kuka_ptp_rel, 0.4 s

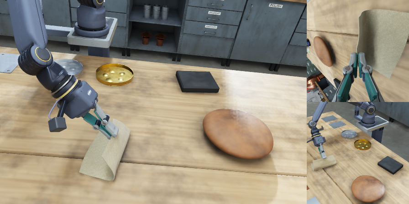R joints 24 58 39 83 15 44 -8, 623 150 73, 5 68 -74, -6 -73 -68, 2. Camera 1067 214 499, -80 5 -59, -1 99 11

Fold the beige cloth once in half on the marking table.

PTP_REL {A1 4.82, A2 2.55, A3 0.33, A4 1.31, A5 0.61, A6 -1.25, A7 -3.97}
GRIP(0.0)
